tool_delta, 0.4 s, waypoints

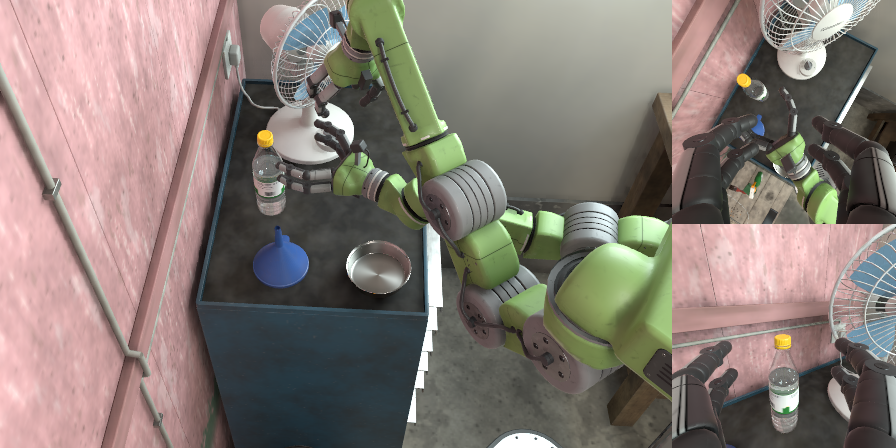R -59 1000 975, -85 0 52, 52 0 85, 115, tips 18 -66 146, 18 65 147, -18 65 147, -18 -65 147. L 14 851 963, -18 94 29, 91 4 42, 60, tips 18 38 146, 18 -38 147, -18 -38 147, -18 38 147. Camera 1215, 0 78 62, 100 -1 0

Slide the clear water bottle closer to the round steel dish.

R414500500500500500501i500500500m500500500r500500500 L471504580500500500499t500499500i500500500
